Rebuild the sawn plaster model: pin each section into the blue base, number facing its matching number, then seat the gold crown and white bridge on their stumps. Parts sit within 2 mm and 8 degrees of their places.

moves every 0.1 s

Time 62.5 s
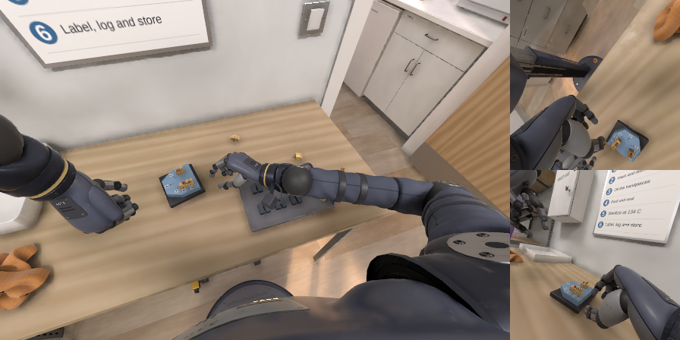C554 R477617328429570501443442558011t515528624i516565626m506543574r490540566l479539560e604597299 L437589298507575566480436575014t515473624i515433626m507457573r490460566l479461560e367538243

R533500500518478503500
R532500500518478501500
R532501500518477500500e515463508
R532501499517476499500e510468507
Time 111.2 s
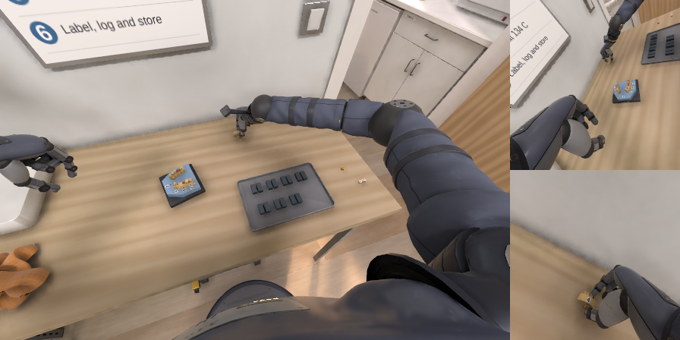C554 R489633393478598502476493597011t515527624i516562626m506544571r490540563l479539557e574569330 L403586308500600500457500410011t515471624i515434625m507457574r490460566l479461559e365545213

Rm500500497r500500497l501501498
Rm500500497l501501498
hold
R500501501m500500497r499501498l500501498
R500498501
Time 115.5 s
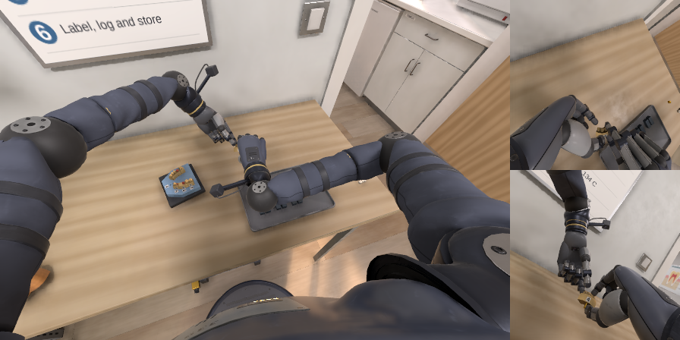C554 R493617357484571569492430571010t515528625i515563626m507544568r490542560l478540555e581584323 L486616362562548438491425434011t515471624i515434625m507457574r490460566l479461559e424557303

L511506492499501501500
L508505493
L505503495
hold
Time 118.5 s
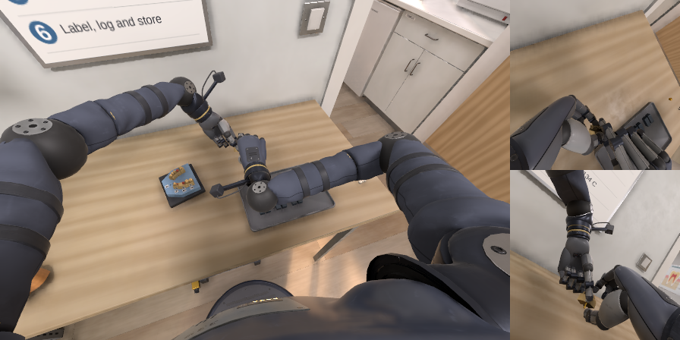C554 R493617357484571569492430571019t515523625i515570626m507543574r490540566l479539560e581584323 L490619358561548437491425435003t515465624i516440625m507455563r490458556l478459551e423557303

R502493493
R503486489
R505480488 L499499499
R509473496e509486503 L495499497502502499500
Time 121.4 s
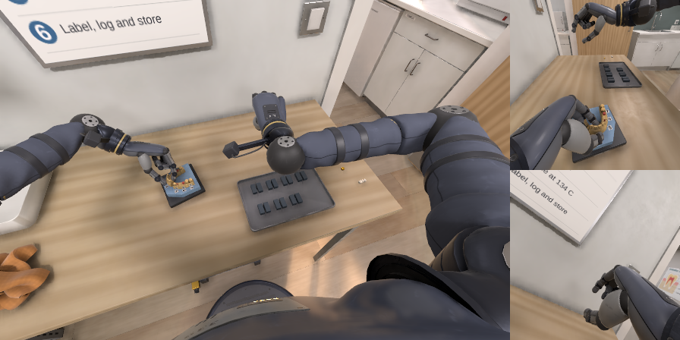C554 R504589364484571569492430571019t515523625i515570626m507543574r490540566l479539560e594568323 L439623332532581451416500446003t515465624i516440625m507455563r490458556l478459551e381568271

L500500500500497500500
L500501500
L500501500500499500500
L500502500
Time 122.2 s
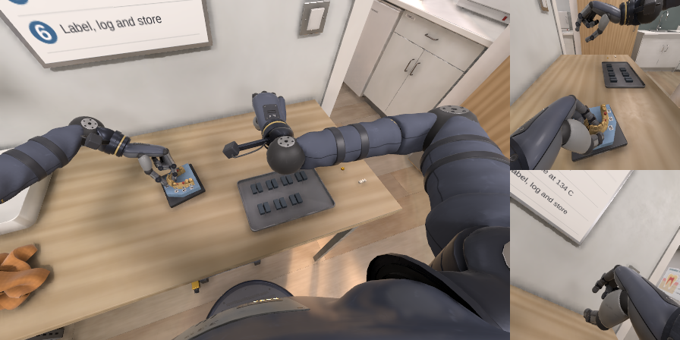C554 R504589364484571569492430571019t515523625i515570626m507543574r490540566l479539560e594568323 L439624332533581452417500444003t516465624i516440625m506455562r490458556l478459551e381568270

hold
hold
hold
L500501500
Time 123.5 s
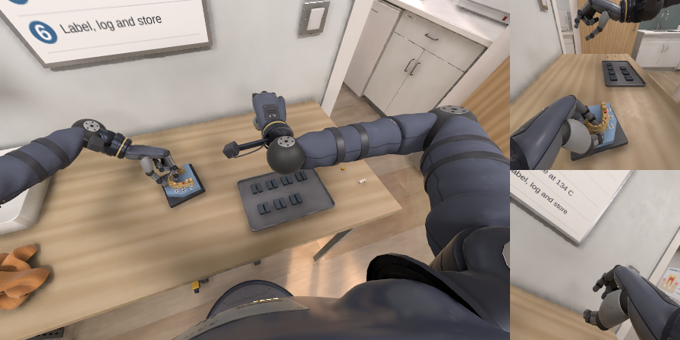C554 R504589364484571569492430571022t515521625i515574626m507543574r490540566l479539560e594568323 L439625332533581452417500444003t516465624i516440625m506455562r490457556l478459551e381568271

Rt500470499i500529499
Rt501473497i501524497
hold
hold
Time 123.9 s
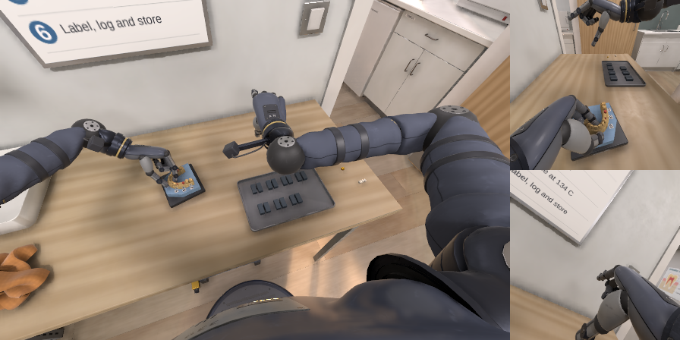C554 R504589364484571569492430571070t515489623i515605624m507543574r490540566l479539560e594568323 L439625332533581452417500444003t516465624i516440625m506455562r490457556l478459551e381568271

hold
hold
hold
R504502501499497499500t500513501i500492501 Lt500495499i501505499
R510505503498493497500t500516500i500489502 Lt500501500i500501500
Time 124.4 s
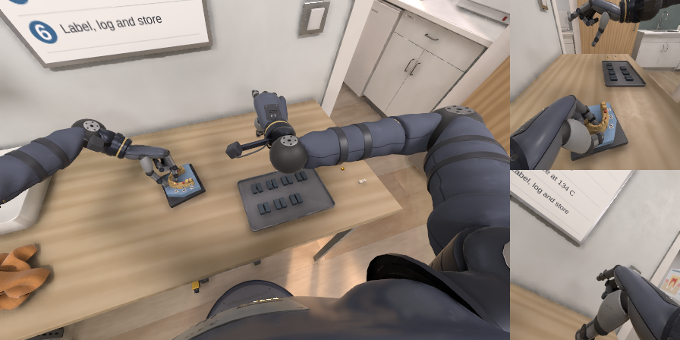C554 R505590364483572567488431571062t516495624i515600625m507543574r490540566l479539560e596567322 L439625332533581452417500444003t516465624i516439625m506455562r490457556l478459551e381568270

R519508506497488494500t500515497i500488501 Lt500502500i500499500
R527511508495484492500t500511491i500487492 L501500500t500503500i500498500
R535514503493479490500t500512484i500489489 L501496500t500503500i500497500
R542516497492476488500t501510486i501488483 L500490499501500501500
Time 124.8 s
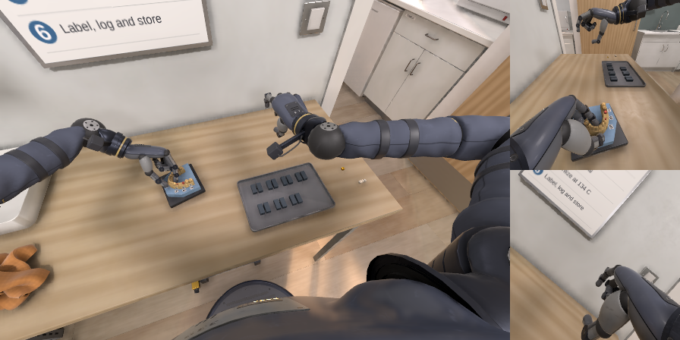C554 R517596366477580555460440570036t516513612i515583617m507543574r490540566l479539560e614560309 L439624332533581452417500444008t516469624i516437625m506455562r490457556l478459551e381568270

R546517489492475488500t501512491i501490489 L496481496502499502500t500502500m500500502r500501502l500501501
R544515483493476489500t501511497i501490494e536477450 L492476494502497503500t500502500m500501507r500501504l501503503
R533510486495481492500t501511499i501490499 L491479493503496503500t499502500m500501505l500502505
R521506492496487495500t500505500i500496499 L490484493503496503500i499499500m500502505r500501506l500501503
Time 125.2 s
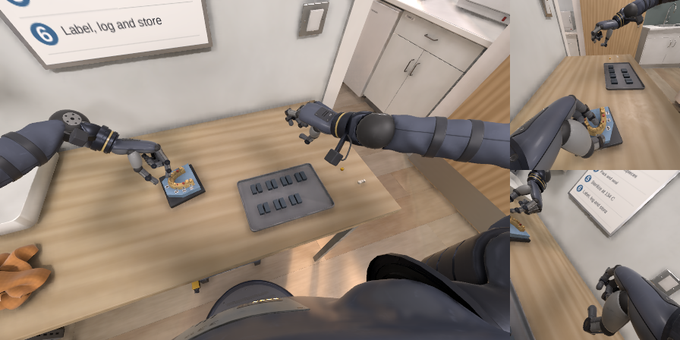C554 R534603360475588540432454557016t517526607i517570608m507543574r490540566l479539560e629552289 L436616330531585457420499440010t515471624i516435626m506457568r490459560l478461555e376563266

R515507496496491495500t500502498i501494497m500500498r500500498l500500499 L490488493503496503500m500500505l500500502
R514506497497492495500t500498500i501495500m499500500r499500500l501500500 L490488494503496503500m500500505r500501505l501500502
R515506496497491496500t500499500r500500501 L491487493503496503500m500499504r500500502
R516505496497491496500t500502501r500500501l500500501 L491486492503496504500r500500502
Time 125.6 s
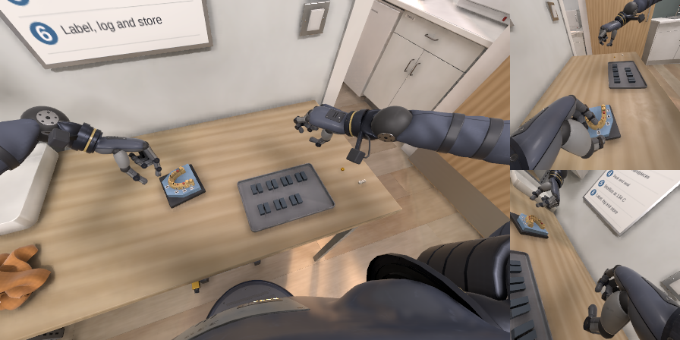C554 R540605358476591533422461550014t517525606i518565608m506543574r490540566l479539560e632550284 L432611327529588463424498435011t515471624i515434626m506457573r490460565l479461557e372559258

R516505496497491495500t500503500 L488486491504495505500m500499502l500500502
R517507497497490495500t501507498i501493497m500501499r500500498l500500499 L484486489505494506500
R516507498497489495500t500502500i499500500m500501500r500500499l501500500 L483486488505494506500m500500501l500500502
R516506497497489495500i499501500r500500501 L484486487505493506500
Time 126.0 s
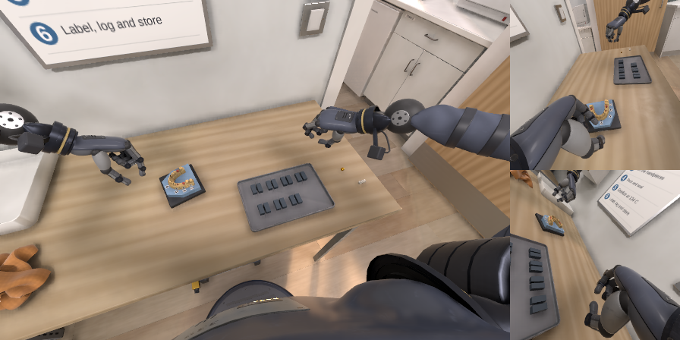C554 R547608356478594526414468540007t518531606i518561607m506544573r490540565l479539559e633550281 L426605323525592471430497429011t515471624i515434626m506456574r490460566l479461559e368555248

R519508497496488494500r500500501 L481483486506492508500
R528512495494483491500 L472475481509489511500
R536515493493477489500 L464469476512486514500
R539517492493475488500 L465470474512485514500
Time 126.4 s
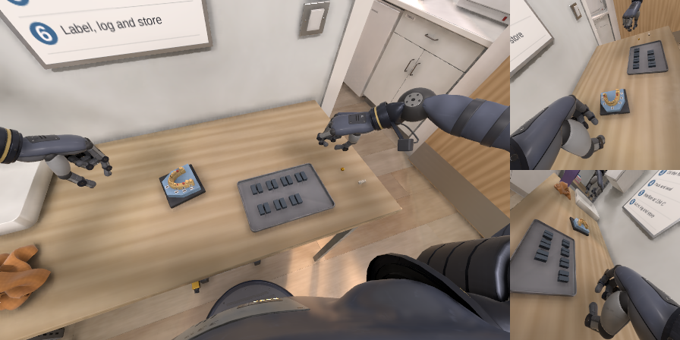C554 R562614353486598512402485514010t517529607i518564608m506544574r490540566l479539560e632550282 L411593314510599491446498416011t515471624i515434626m506457574r490460566l479461559e364550228

R538518493493476488500 L471476477509487511500
R533520496493480490500 L480483484506492508500
R526521498495484492500 L488490491504495505500
R517521498497490494500e493497513 L495495497e501501492
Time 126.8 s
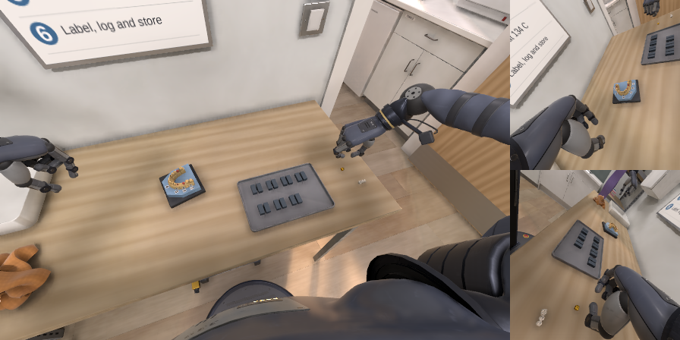C554 R575623351497600501401497487010t517529607i518564608m506544574r490540566l479539560e630550288 L403587308500600501457501410011t515471624i515434626m506457574r490460566l479461559e365549213

R509518498498495496500
R503512500
R501508500 L499501500
R500504500
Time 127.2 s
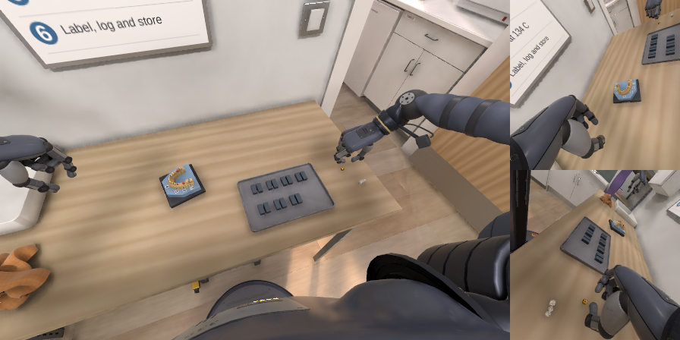C554 R577627350500600500401500485010t517529607i518564608m506544574r490540566l479539560e628549291 L402587308500600500457501410011t515471624i515434626m506457574r490460566l479461559e365549213

hold
hold
R500500500
R500504500
R500509500500499500500
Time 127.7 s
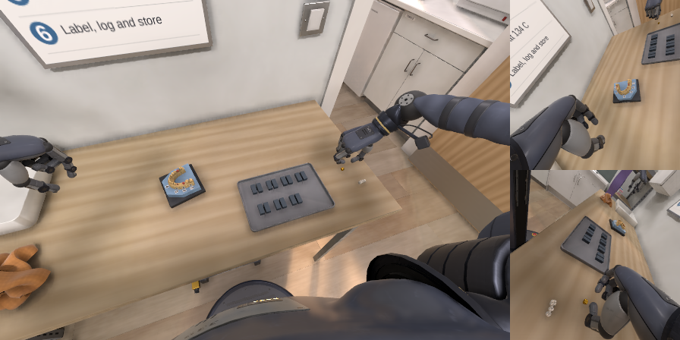C554 R577628350500600500401500485010t517529607i518564608m506544574r490540566l479539560e628549292 L402587308501600500457501410011t515471624i515434626m506457574r490460566l479461559e365549213

R500514501
R500518501
R500517501
R499514501
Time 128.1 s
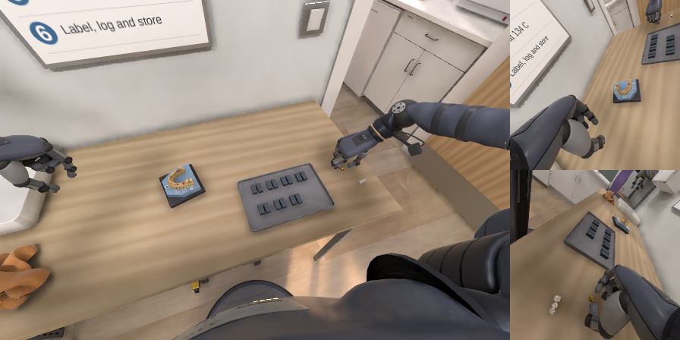C554 R577636351500600500401500484010t517529607i518564608m506544574r490540566l479539560e626551294 L402587308500600500457501410011t515471624i515434626m506457574r490460566l479461559e365549213

R499510500
R500506499
R500503499
hold
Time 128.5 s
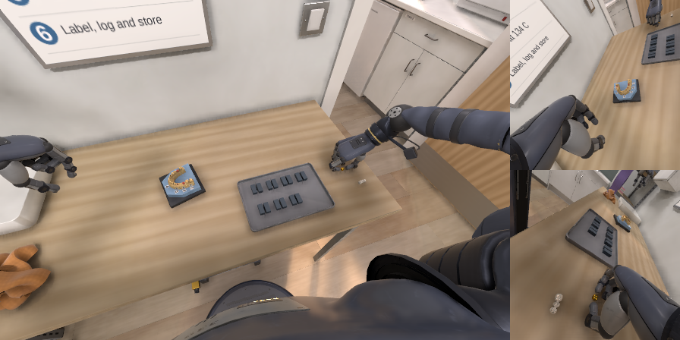C554 R576638351500600500401500484010t517529606i518564607m506544574r490540566l479539560e626551296 L402587308501600500457501410011t515471624i515434626m506457574r490460566l479461559e365549213

hold
Rt500505500i500496501
hold
Ri500496501
R501502500i501495500
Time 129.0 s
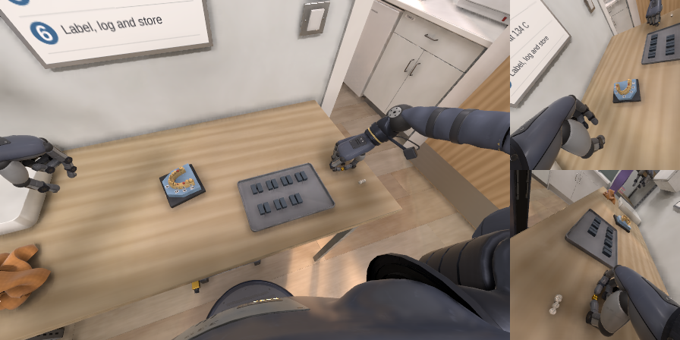C554 R576638351500600500401500484004t517534607i518561608m506544574r490540566l479539560e626551296 L403587308501600500457501410011t515471624i515434626m506457574r490460566l479461559e365549213

Rt500501500i500495500
Rt500501500i500495500
Rt500499500i500499500
Rt501500499i501498499r500500499l500500499
Rt501502498i501497498m500500497r500500497l500500497
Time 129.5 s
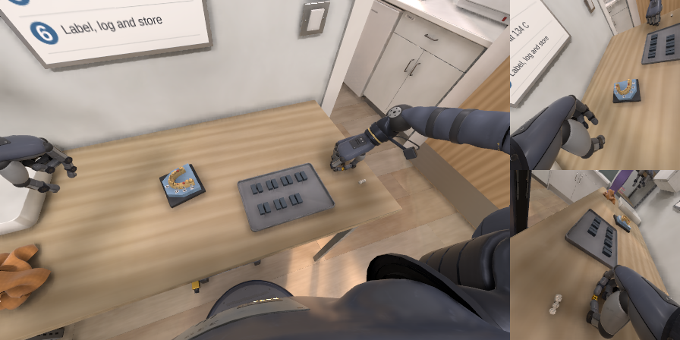C554 R576638351499600500401499484002t517534606i519558607m506544574r490540566l479539560e626552296 L403587308501600500457501410011t515471624i515434626m506457574r490460566l479461559e365549213

hold
R501500499t500504498i500497499m500500497r500500497
R501498499t500503499m500500497r500500497l501500497
R500493500m500500497
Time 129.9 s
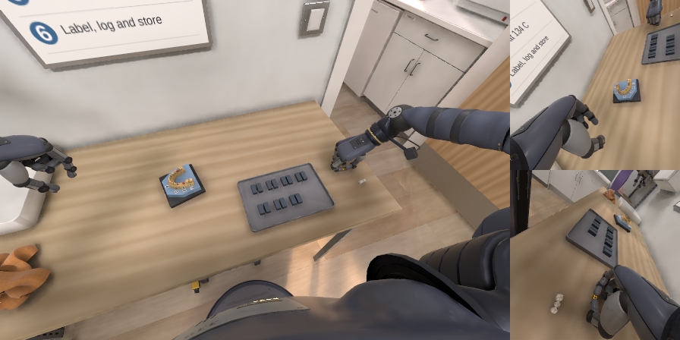C554 R577638350500600500401500484000t518535605i519557607m506544570r490540562l479539556e626551295 L402587308501600500457501410011t515471624i515434626m506457574r490460566l479461559e365549213

R500486501i500497499m500500497r500500497
R500484500t500503499m500500497r500501497l500501498
R500487499m501500497
R500491499
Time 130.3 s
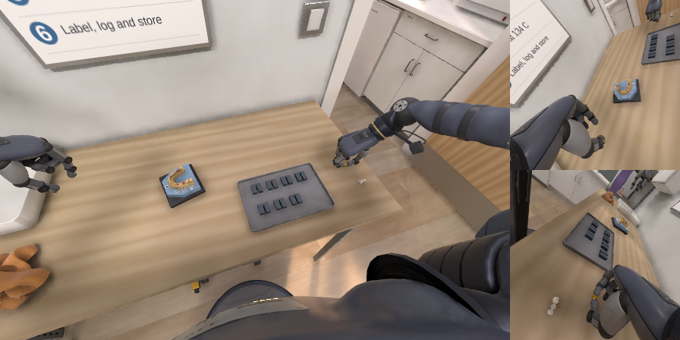C554 R577632351500600500401500484000t517535606i519557607m506544566r490541559l479540553e627550293 L402587308501600500457501410011t515471624i515434626m506457574r490460566l479461559e365549213

R500496500i501496499m500501498r499501499l500501499
hold
hold
hold
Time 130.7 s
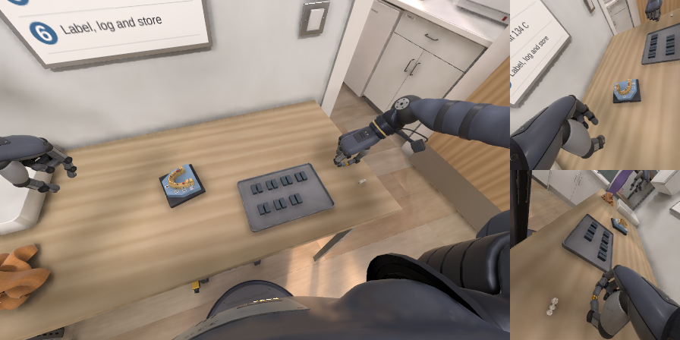C554 R576631351500600500401500484001t517535606i519556608m506545564r490541558l478541553e627550293 L402587308500600500457501410011t515471624i515434626m506457574r490460566l479461559e365549213

R493500499500502500500
R484499499500504500500
R472498498500506501500
R460497497501509501500 L500500500
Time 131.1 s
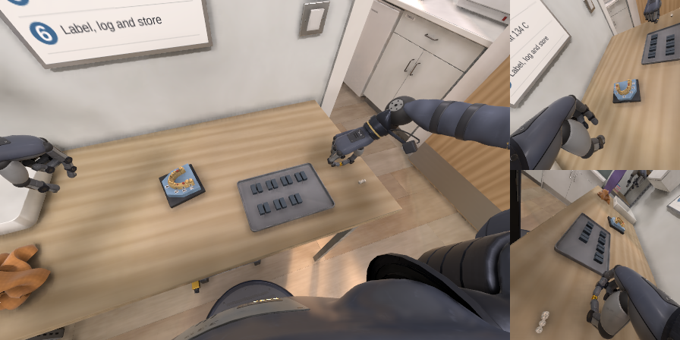C554 R569631350499600500401499489001t517535606i519556608m506545564r490541558l478541553e627550294 L402587308500600500457501410011t515471624i515434626m506457574r490460566l479461559e364549213

R450495496501512501500
R444494495501513502500
R442494495501514502500e488494518 Le500501500
R442494496501514502500
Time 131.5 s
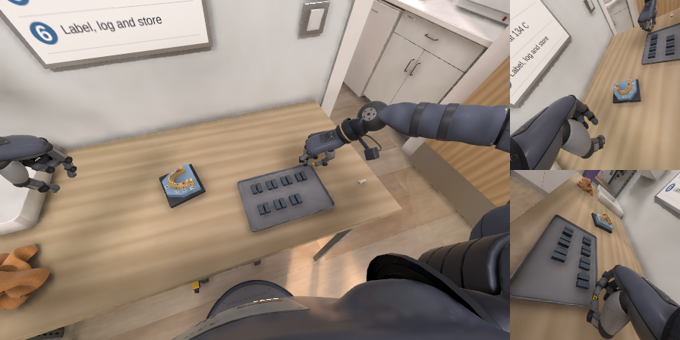C554 R549629349498600501400498506001t517535606i519556608m506545564r490541558l478541553e623549299 L403587308500600500457501410011t515471624i515434626m506457574r490460566l479461559e365549213

R442495497501514502500
R443496497500513502500e475493529
R446495497501512502500e474501527
R450495496501512502500e476510523 Le500498500
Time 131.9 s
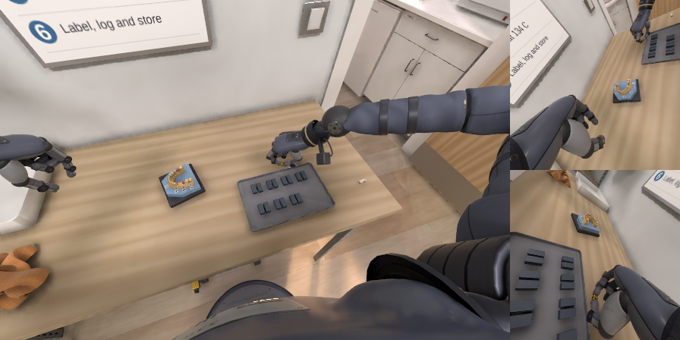C554 R521626347496600503404495528001t517535606i519556608m506545564r490541558l478541553e612546312 L403586308500600500457500410011t515471624i515434626m506457574r490460566l479461559e365549213

R449494496500513502500e472514524 Le500498500
R445495496501514502500
R441495496501515502500
R440493496501515502500
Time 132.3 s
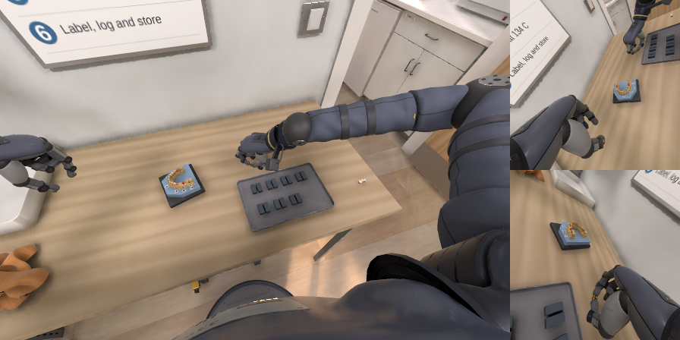C554 R496624345494600504412493546001t517535606i519556608m506545564r490541558l478541553e597554323 L403586308500600500457501410011t515471624i515434626m506457574r490460566l479461559e364549213

R441494495501515502500e447517523
R442496495501515502500e442514520
R441496495501514502500
R441496495501514501500
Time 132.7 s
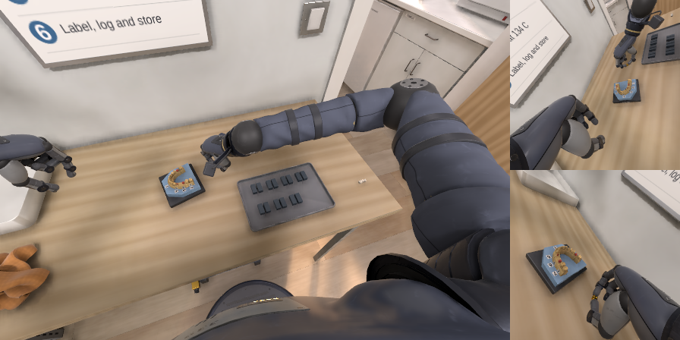C554 R470622344492600506424490564001t517535606i519556608m506545564r490541558l478541553e571560332 L403586308500600500457500410011t515471624i515434626m506457574r490460566l479461559e365549213

R444497495501514501500
R451498496501512501500e444506500
R462500497501509501500
R473503498501507501500
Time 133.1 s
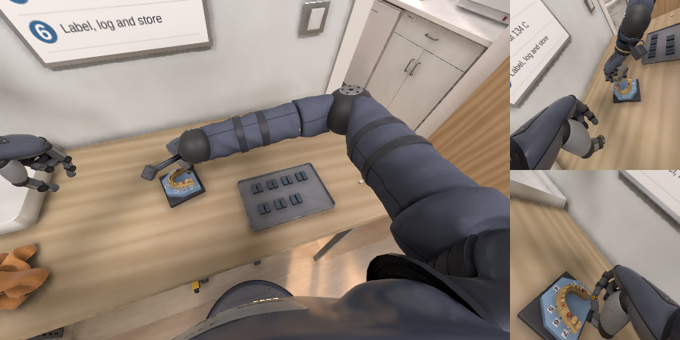C554 R448621342493599508437489577001t517535606i519556608m506545564r490541558l478541553e547564333 L403586308500600500457501410011t515471624i515434626m506457574r490460566l479461559e365549213

R484506499501504501500
R494506500
R499505500t501503499i500496497r500501499
R500503500500500500500
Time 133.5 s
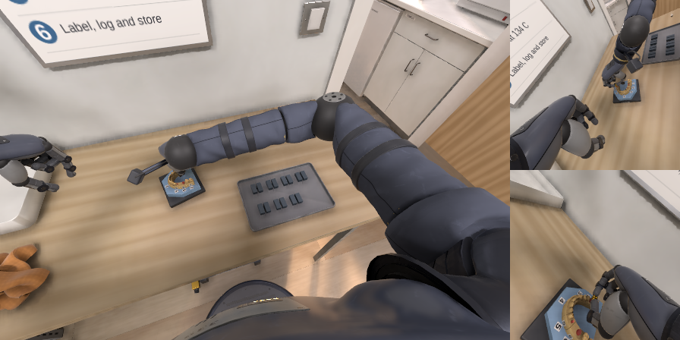C554 R443623342492599509440488579001t517535606i519556608m506545564r490541558l478541553e542567332 L403586308500600500457501410011t515471624i515434626m506457574r490460566l479461559e365549213

hold
hold
hold
R501501500499499499500
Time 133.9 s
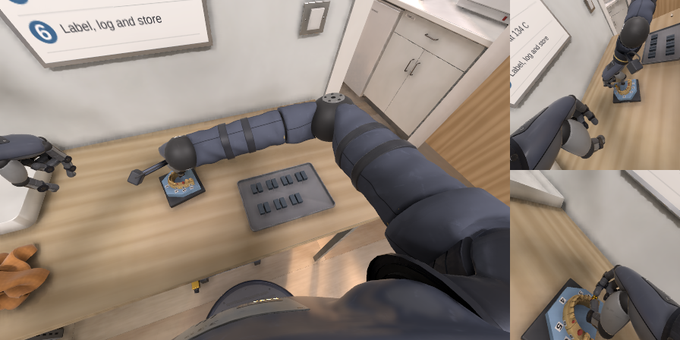C554 R443624342492599509440488579001t518535606i519556607m506545564r490542557l478541552e542567332 L403586308501600500457501410011t515471624i515434626m506457574r490460566l479461559e365549213

R500501500498499498500
R500501501498498498500
R500501501498498498500
R501501501
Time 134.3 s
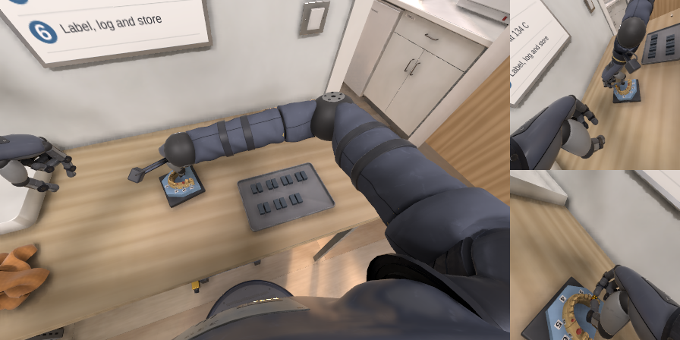C554 R444624342495600506438492578001t518535606i519556607m506545564r490542557l478541552e541566332 L403586308501600500457501410011t515471624i515434626m506457574r490460566l479461559e365549213

R500502500
R500503500
R500503500
hold
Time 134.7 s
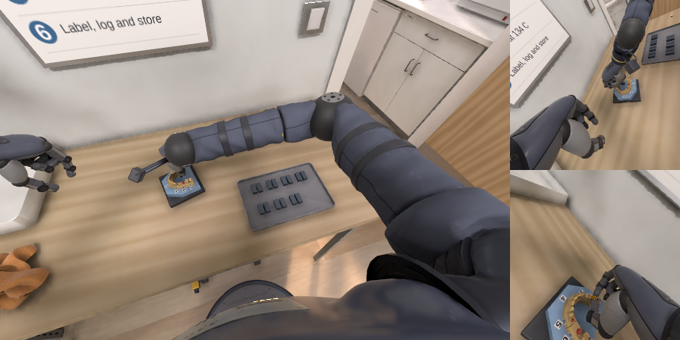C554 R443625342495600506438492578001t518535606i519556607m506545564r490542557l478541552e541566332 L403586308500600500457501410011t515471624i515434626m506457574r490460566l479461559e365549213

hold
R501500500
R501498500
R500497500
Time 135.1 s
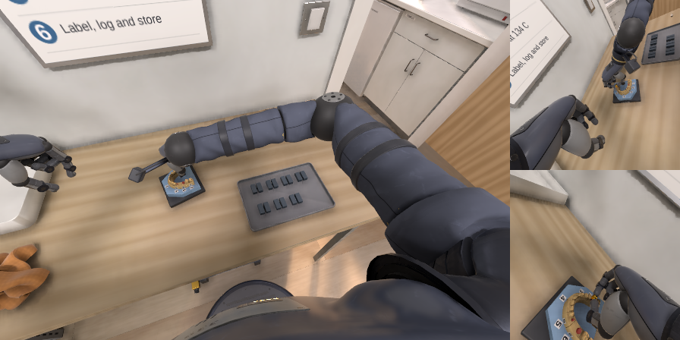C554 R444625342495600506438493578001t518535606i519556607m506545564r490542557l478541552e541566332 L403586308501600500457501410011t515471624i515434626m506457574r490460566l479461559e365549213

R500497500
R500499499
R500501499
hold
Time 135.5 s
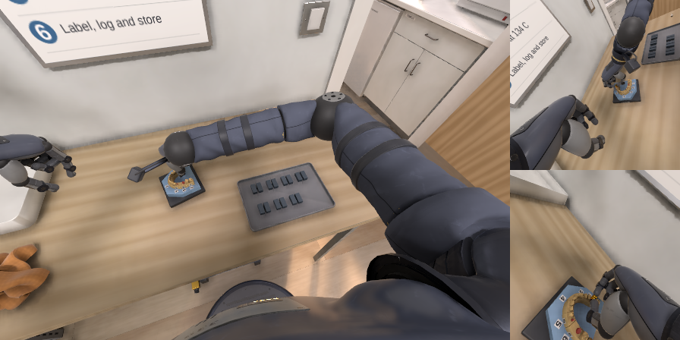C554 R444624342495600506438492578001t518534606i519556607m506545564r490542557l478541552e541566332 L403586308501600500457501410011t515471624i515434626m506457574r490460566l479461559e365549213

hold
hold
R500499500500500499500
R500498500501500498500
R500498500503500496500
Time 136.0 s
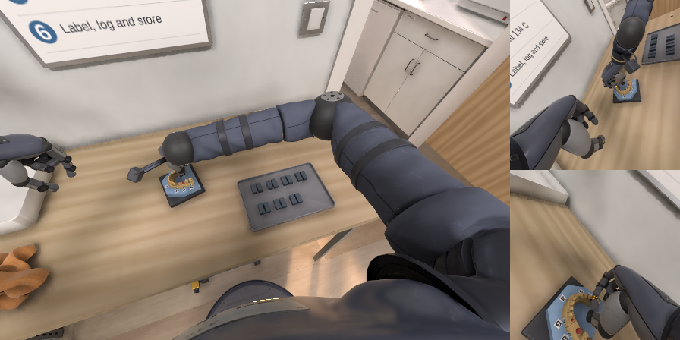C554 R444624342497600506437493578001t518534606i519556607m506545564r490542557l478541552e540566332 L403586308501600500457501410011t515471624i515434626m506457574r490460566l479461559e365549213

R500500500505501494500
R500500499506501493500e486492498
R500499499506501493500
R500499500505501494500
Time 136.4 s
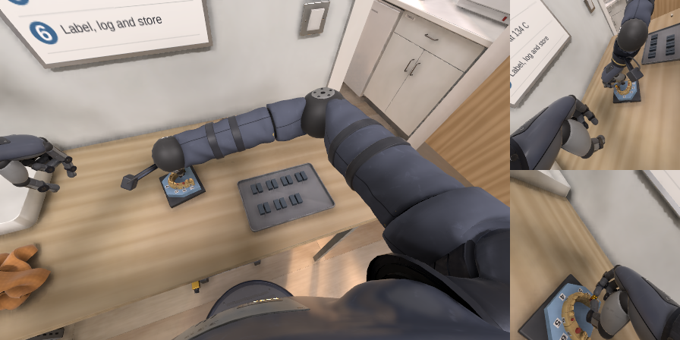C554 R444624342507599515438493578001t518534606i519556607m506545564r490542557l478541552e535563331 L403587308501600500457501410011t515471624i515434626m506457574r490460566l479461559e365549213

R500501500505501494500
R500500500504501495500
R500500499503500496500
R500500500502500498500
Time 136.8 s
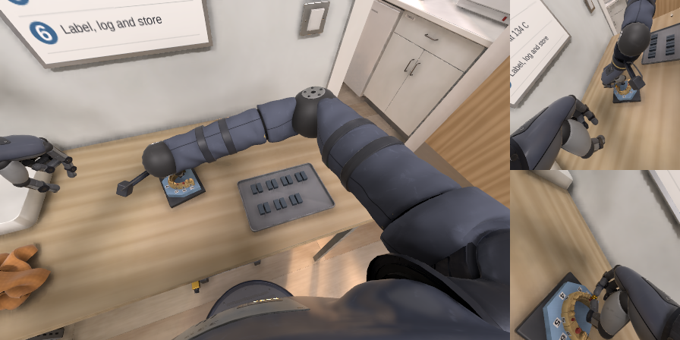C554 R444624342514597520438493578001t518534606i519556607m506545564r490542557l478541552e531562330 L403587308501600500457501410011t515471624i515434626m506457574r490460566l479461559e365549213

hold
hold
hold
R501500501
R501501501
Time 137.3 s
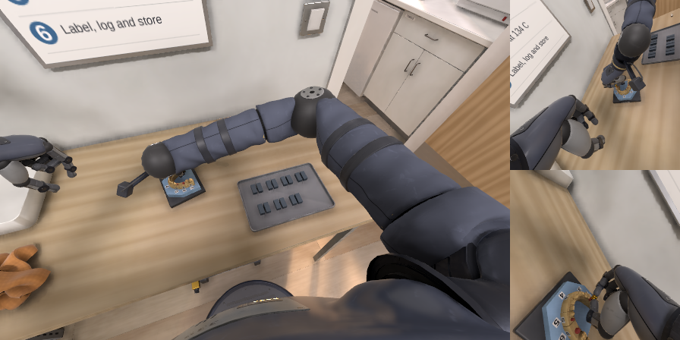C554 R444624343515597521438492578001t518534606i519556607m506545564r490542557l478541552e531562330 L403587308501600500457501410011t515471624i515434626m506457574r490460566l479461559e365549213

R500502500
R500503500
R500503500
hold
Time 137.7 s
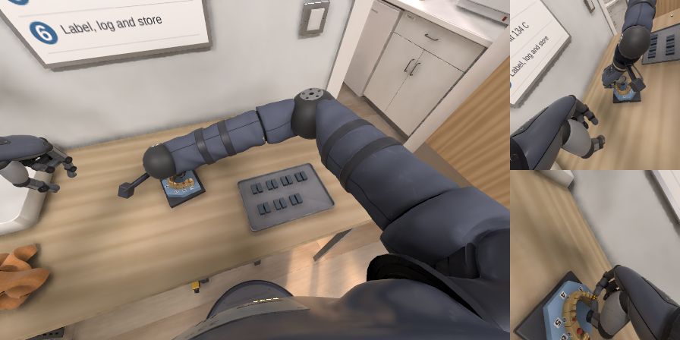C554 R444625343515597521438492578001t518534606i519556607m506545564r490542557l478541552e531563330 L403587308501600500457501410011t515471624i515434626m506457574r490460566l479461559e365549213

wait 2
R501500500
R501501500
R501502500
R500502500
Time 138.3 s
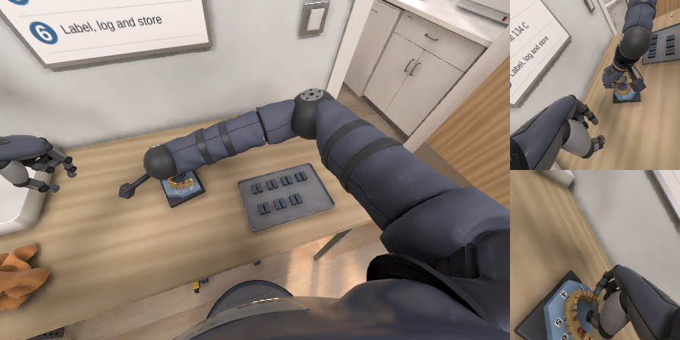C554 R444626343515597521438492578001t518534606i519556607m506545564r490542557l478541552e531563330 L403587308501600500457501410011t515471624i515434626m506457574r490460566l479461559e365549213

hold
hold
Rt500503500i500497499
Rt500501500i500499500
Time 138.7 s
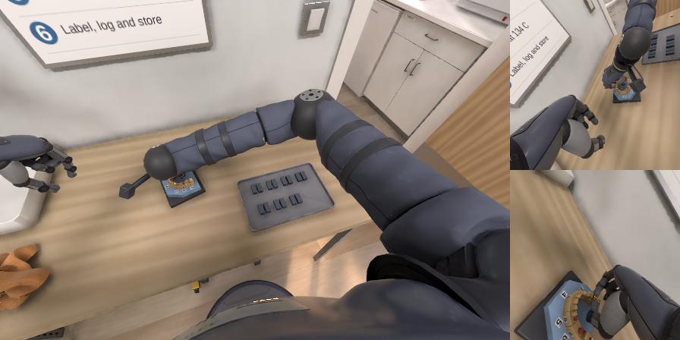C554 R444626343515597521438492578001t518535606i519556607m506545564r490542557l478541552e531563330 L403587308501600500457501410011t515471624i515434626m506457574r490460566l479461559e365549213

Rt500499500i500501500
Rt500497500i500502499
Rt501496501i500503499
Rt500495501i499504500
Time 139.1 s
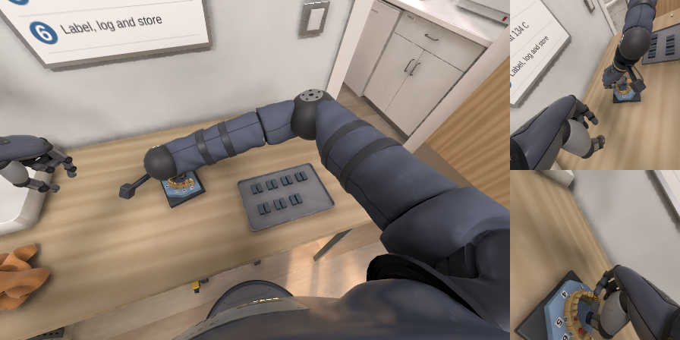C554 R444626343515597521438492578005t517532606i519558607m506545564r490542557l478541552e531563330 L403587308501600500457501410011t515471624i515434626m506457574r490460566l479461559e365549213

Rt500498500i499505501m500499503r500500502l500500502
Rm500499505l500500503
Rm500500506r500498506l501498505
Ri500501500m500500506l501498504
